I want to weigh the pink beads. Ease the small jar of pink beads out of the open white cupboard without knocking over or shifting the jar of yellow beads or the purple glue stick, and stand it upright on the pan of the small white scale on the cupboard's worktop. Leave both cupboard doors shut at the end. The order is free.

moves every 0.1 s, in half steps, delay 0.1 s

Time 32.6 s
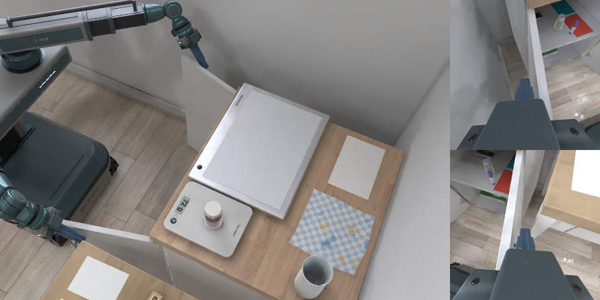C558 R405831370561578489481501402000e349782397 L492830539548577458435499424000e437782559

R522506560501502506500 L460502451502492502500
R528506565501502506500 L459504443502490504500
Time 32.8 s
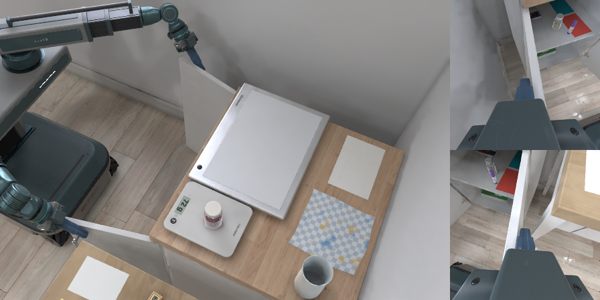C558 R406832376560579489480501402000e351782402 L488830535549577459437500423000e432782553

R535506572501502506500 L459504432502490504500
R544506575503502506500 L462504424502490504500
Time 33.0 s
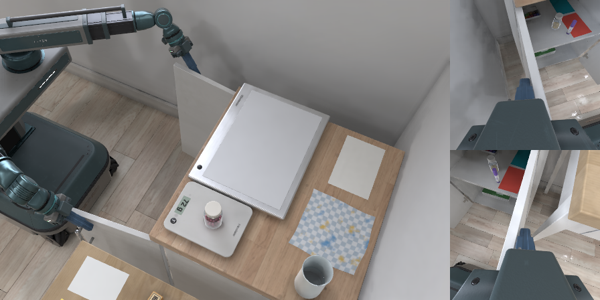C558 R409832382558581488480500402000e355782408 L484831529549578462439500420000e428782546

R550504574502502504500 L468506417502490504500
R553502570500502504500 L475506414502492504500
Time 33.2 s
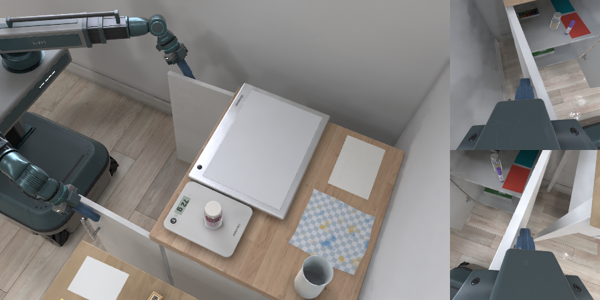C558 R414833390556582488479500402000e359782414 L480832520550579465442500418000e424782538

R557500568 L479504414502492504500
R562500563502502502500 L485502415502492504500
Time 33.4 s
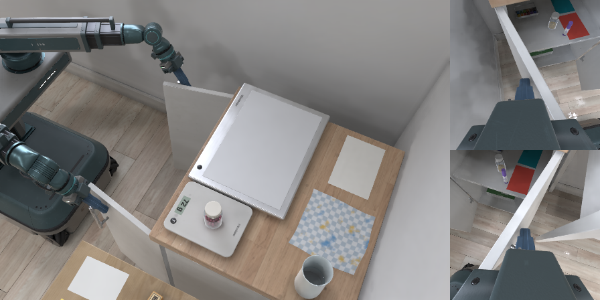C558 R420834398555583487478500402000e365782419 L478833511549580467445500417000e422782530

R563500557502500502500 L491502414502494504500
R569500552 L501502413502496504500
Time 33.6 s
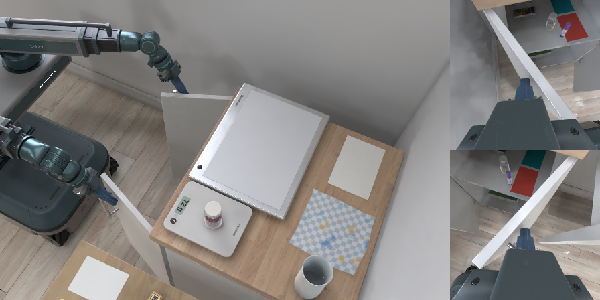C558 R427834404554583487477500403000e371782423 L476833502550581470448500415000e421782522

R574498547 L510502414500496504500
R580498541502500502500 L518500415
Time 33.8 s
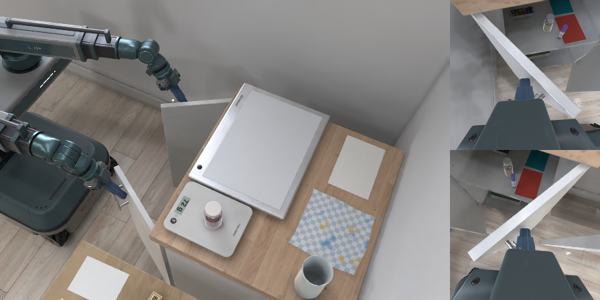C558 R434834409554583488478500403000e379782427 L477834493549582471449500414000e423782514

R583498534 L522500417500498502500
R588498527 L528500418500498502500
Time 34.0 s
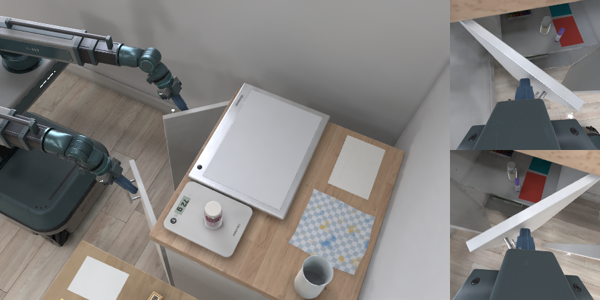C558 R443834413553584488477501403000e387782429 L479834485548583472450500413000e426782506

R589498521500498500500 L536500419500498502500
R588498513 L543500424500498502500
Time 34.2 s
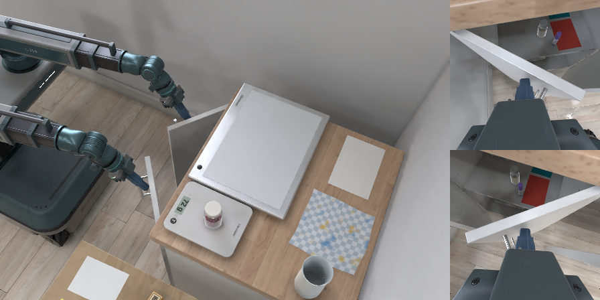C558 R452835416553584488477501403000e397782430 L482834476548584473451500413000e430782499

R583498504 L548498430
R574498499500500500500 L547498440500498500500
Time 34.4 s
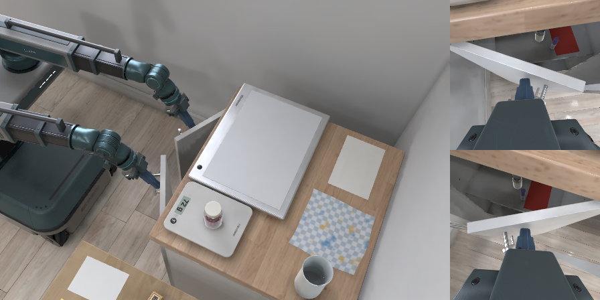C558 R461835417553584488478500402000e406782430 L487835468547584473451500413000e436782492

R566498494 L544498448500498500500
R555498491500500500500 L539498459
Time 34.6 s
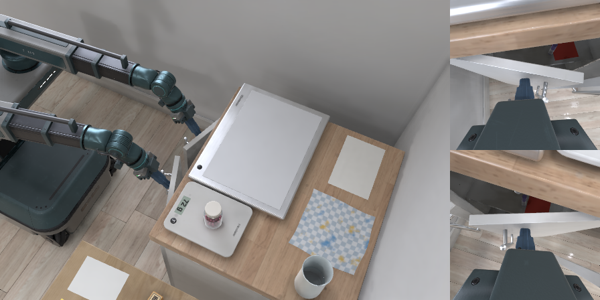C558 R469835416552584488478500402000e413782430 L492835462547584474452500412000e441782486

R549498490 L536498465
R539498491 L529496474500500500500
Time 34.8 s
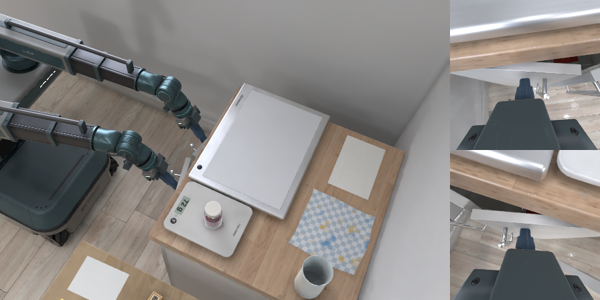C558 R475835415552585488478500402000e419782428 L496835458547584474452500412000e445782483

R531496492 L522496481
R517496494500500500500 L513496488
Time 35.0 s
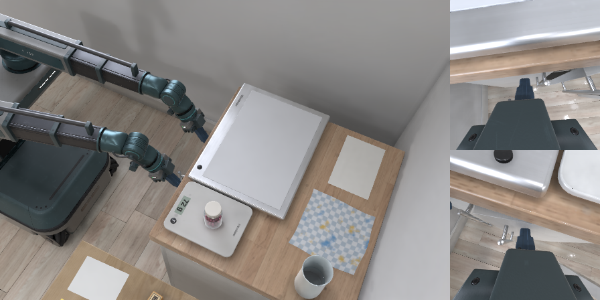C558 R479835414552585488478500402000e422782428 L499835455547584474452500412000e448782481

L505496495
R500496500
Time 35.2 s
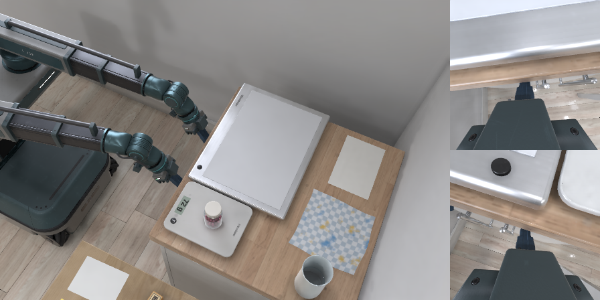C558 R480835414552585489478500402000e423782427 L501835454547585474452500412000e449782480

hold
hold
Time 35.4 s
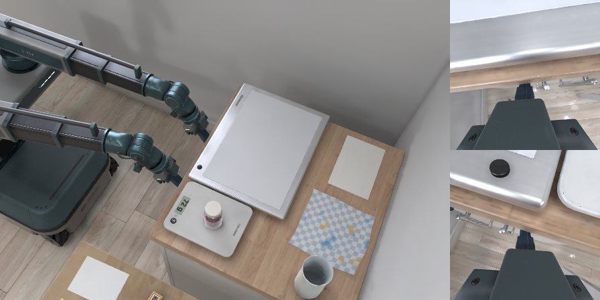C558 R480835414552585488478500402000e423782427 L501835454547584474452500412000e449782480

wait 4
R474496505500500500518 L477496511500498500518
R449496510500500500540 L452496522500498500540
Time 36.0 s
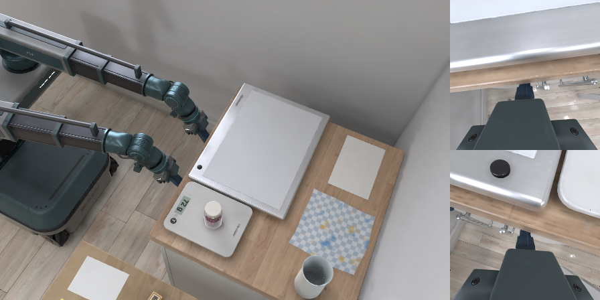C558 R479835414552585488478500402000e422782428 L500835455547584475453500412000e447782481

R425496515500500500540 L429494531500500500540
R418496518500500500540 L422496534500502500540
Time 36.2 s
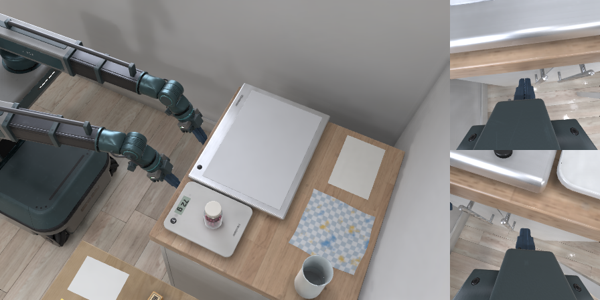C558 R472835416552585488478500402009e415782429 L493835458547584475453500412015e440782484

R416496520500500500540 L419496532500500500540
R418498520500500500540 L423496530500500500540
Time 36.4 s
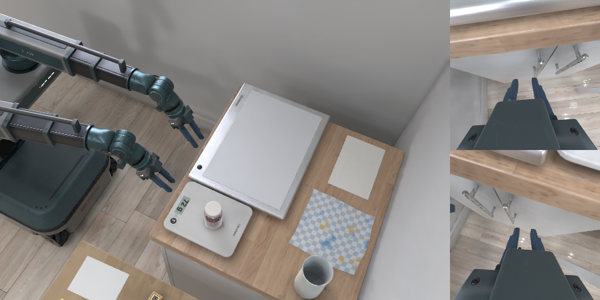C558 R463835418552585488478500402038e406782431 L484835462547584474453500412044e432782488

R428498517500500500540 L433498526500500500536
R443498513500500500528 L446498523
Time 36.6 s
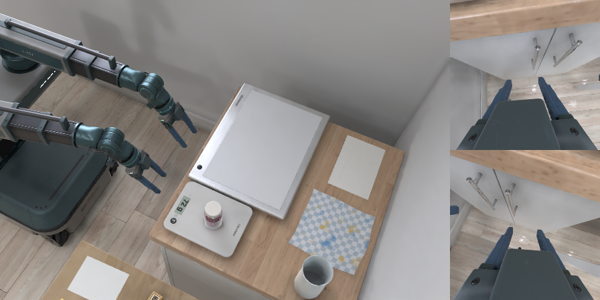C558 R455835420552585488478500402067e398782433 L477835464547584474453500412073e425782490

R469498508 L469498514
R488498503
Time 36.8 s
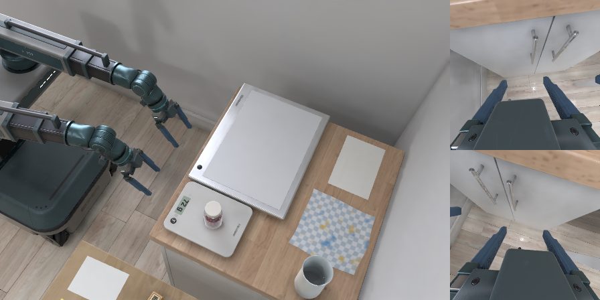C558 R451835421552585488478500402080e394782434 L473835466547584474453500412080e421782492

hold
hold
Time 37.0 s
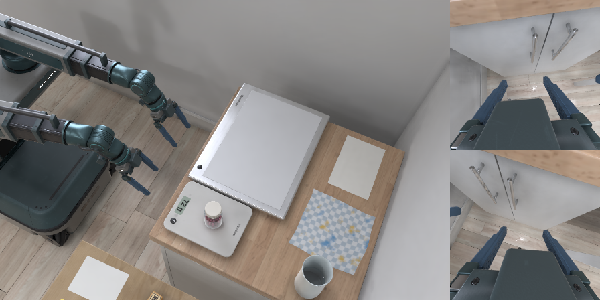C558 R451835421552585488478500402080e394782434 L473835466547584474453500412080e421782492

hold
hold
